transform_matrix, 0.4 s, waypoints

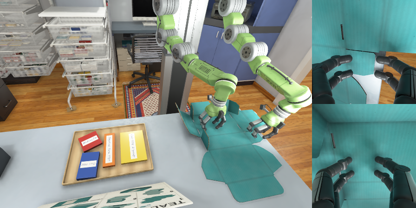R 567 -29 898, 1 1 -100, -2 100 1, 51, tips 19 -34 147, 18 33 147, -18 32 146, -18 -32 147. L 654 187 886, 1 -29 -96, -1 96 -29, 47, tips 18 31 130, 18 -32 131, -18 -32 131, -18 31 130. Base. Camera 1049 -426 1500, -74 16 -65, 17 98 5
right matrix: -1.000 -0.020 0.010 0.567 -0.020 1.000 0.005 -0.029 -0.010 0.005 -1.000 0.898; gripper: 0.051; thumb: 0.019 -0.034 0.147; index: 0.018 0.033 0.147; middle: -0.018 0.032 0.146; ring: -0.018 -0.032 0.147
left matrix: -1.000 -0.005 0.008 0.654 -0.007 0.958 -0.288 0.187 -0.006 -0.288 -0.958 0.886; gripper: 0.047; thumb: 0.018 0.031 0.130; index: 0.018 -0.032 0.131; middle: -0.018 -0.032 0.131; ring: -0.018 0.031 0.130
base: 0.000 0.000 0.000

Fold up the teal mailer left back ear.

right matrix: -1.000 -0.015 0.001 0.564 -0.015 1.000 -0.002 -0.029 -0.001 -0.002 -1.000 0.879; gripper: 0.067; thumb: 0.019 -0.032 0.146; index: 0.018 0.050 0.149; middle: -0.018 0.033 0.146; ring: -0.018 -0.038 0.148
left matrix: -1.000 -0.007 0.003 0.655 -0.007 0.956 -0.293 0.175 -0.001 -0.293 -0.956 0.886; thumb: 0.018 0.032 0.130; index: 0.018 -0.031 0.131; middle: -0.018 -0.031 0.131; ring: -0.018 0.031 0.131
